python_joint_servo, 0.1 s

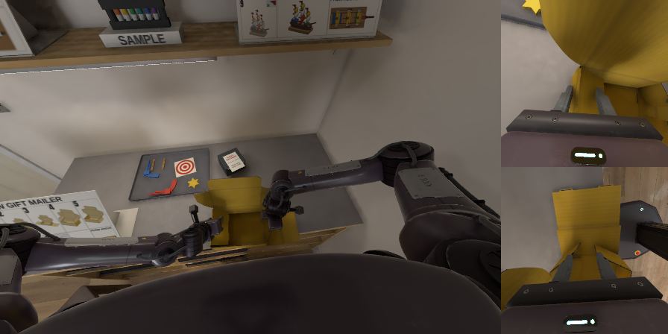R joints 66 38 -109 108 -61 -32 69, 337 -130 879, 7 -1 -100, -100 6 -7, 45. L joints 53 48 -121 112 15 -47 -77, 377 103 873, 56 -24 -80, -6 -97 25, 44. Torso joints 888. Base. Head -9 54. Camera 126 -10 1589, 57 -9 -81, -15 -99 0
right.servo_j([1.148, 0.658, -1.909, 1.886, -1.061, -0.567, 1.211])
right.gripper.move(0.045)
left.servo_j([0.932, 0.844, -2.110, 1.957, 0.259, -0.828, -1.351])
left.gripper.move(0.044)
torso.move(0.888)
base.move(0.000, 0.000, 0.000)
head.move(-0.150, 0.950)

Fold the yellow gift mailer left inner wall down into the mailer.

right.servo_j([1.143, 0.657, -1.910, 1.878, -1.052, -0.561, 1.203])
right.gripper.move(0.046)
left.servo_j([0.927, 0.812, -2.098, 1.943, 0.224, -0.882, -1.350])
left.gripper.move(0.039)
